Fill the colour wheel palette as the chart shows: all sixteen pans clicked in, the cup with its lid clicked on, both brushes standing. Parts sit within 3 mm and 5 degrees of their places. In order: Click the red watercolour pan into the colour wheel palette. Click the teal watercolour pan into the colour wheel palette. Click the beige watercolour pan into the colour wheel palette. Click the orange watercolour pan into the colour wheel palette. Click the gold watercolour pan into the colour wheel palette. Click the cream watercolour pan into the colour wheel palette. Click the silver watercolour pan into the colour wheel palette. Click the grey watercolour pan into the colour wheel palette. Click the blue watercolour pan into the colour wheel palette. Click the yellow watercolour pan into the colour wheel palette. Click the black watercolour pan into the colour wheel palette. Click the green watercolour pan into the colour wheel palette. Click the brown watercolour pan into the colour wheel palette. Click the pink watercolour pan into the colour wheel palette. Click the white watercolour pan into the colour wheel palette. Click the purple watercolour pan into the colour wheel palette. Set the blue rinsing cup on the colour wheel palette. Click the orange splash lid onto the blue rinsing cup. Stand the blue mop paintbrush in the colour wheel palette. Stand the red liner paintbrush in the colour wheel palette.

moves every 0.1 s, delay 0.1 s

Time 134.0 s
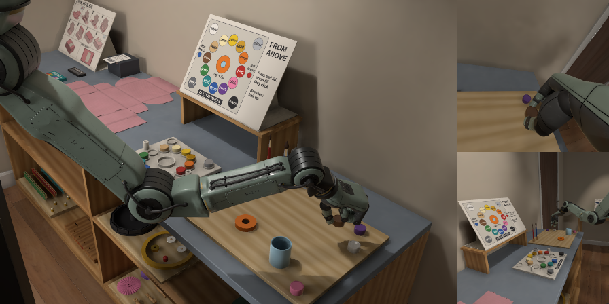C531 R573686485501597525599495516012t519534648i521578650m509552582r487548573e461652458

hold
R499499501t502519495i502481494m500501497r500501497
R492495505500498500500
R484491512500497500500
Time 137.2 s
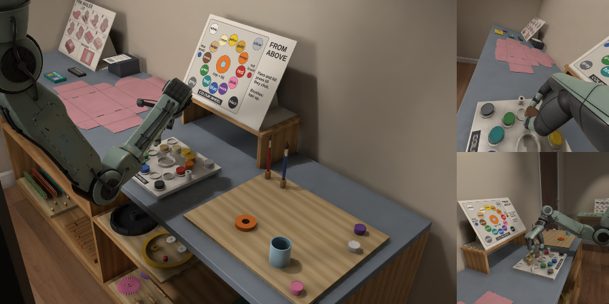C531 R438687585476597500486496599013t520534648i521577650m509554576r487552568e418667491

R496507504
hold
R500500500
hold
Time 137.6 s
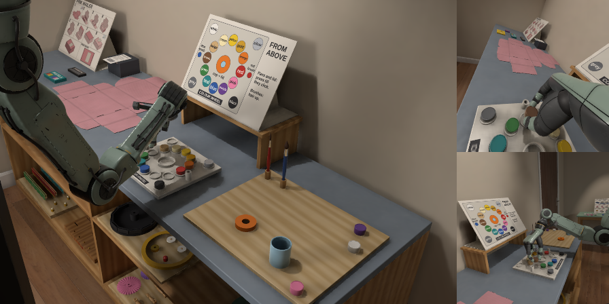C531 R435690587476597500484496599013t520534648i521577650m509554576r487552568e417667491

hold
R500507499
R500514499
R500515500
R500512501
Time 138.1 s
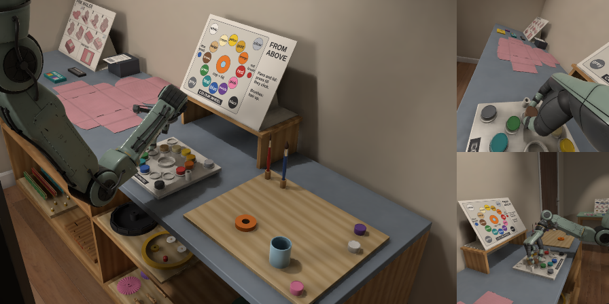C531 R435693587476597500484495599013t520534648i521577650m509554576r487552568e416668490

R500509501
R500507500
R500507500
R500507500
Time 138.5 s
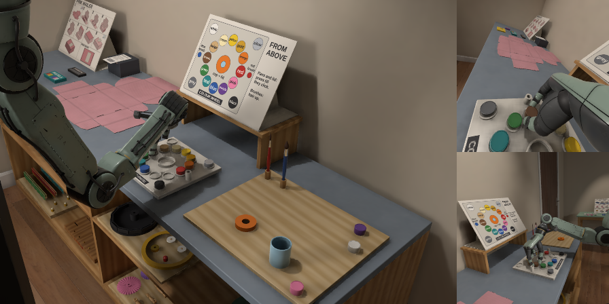C531 R435698588476597500484495599013t520534648i521577650m509554576r487552568e416668489

R500507500
R500506500
hold
Rt502519495i502481494
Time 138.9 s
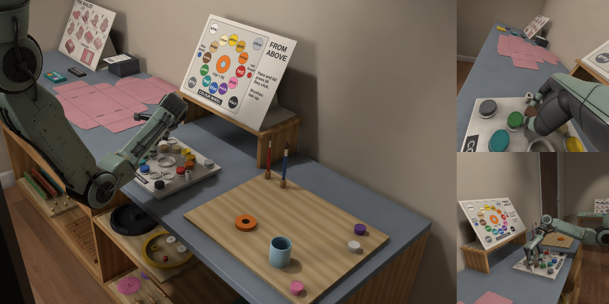C531 R435699588476597501484495599012t521534648i521578650m509554576r487552568e416668489

hold
hold
R501504500t501510498i502490498
R501502500t501500500i501500500
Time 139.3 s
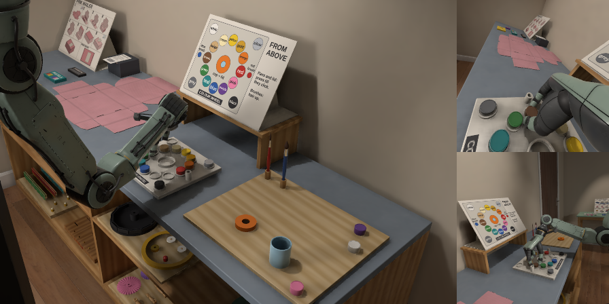C531 R435699588476597501484495599012t521534648i521578650m509554576r487552568e416668489

Rt500499500
R500501499i500501500
R500500499t499499500
R500497499t500499500i500501500
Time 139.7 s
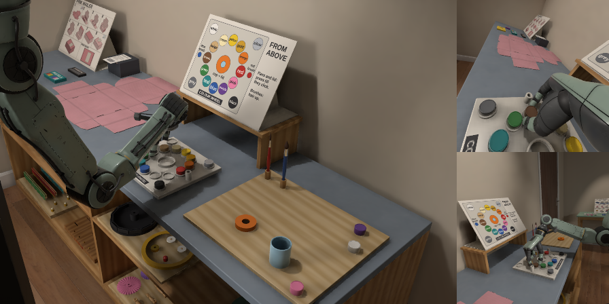C531 R435699588476597500484495599015t521533648i521580650m509554576r487552568e416668489

R499488499t500497500i499502500
R500477498t500498500i499500499
R506469491500503500500t500497500i499503499m500500501r500499501
R513467481500507499500m500499506r500498505
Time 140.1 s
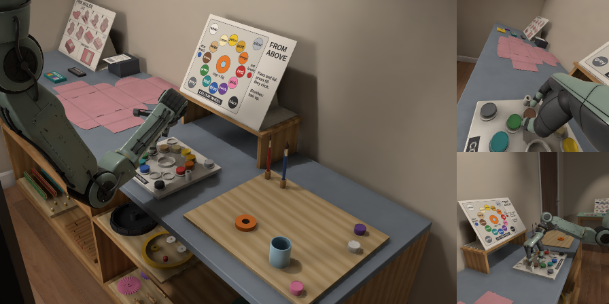C531 R435694587476597501484495599018t521530648i521581650m509554576r487552568e416668489

R523471467500507499500t499498500m500499507r500497508
R530476457499507500500m499500507r500497508
R531485455499510500500m499500507r500499506
R529492457499514498500m500500503r500500504
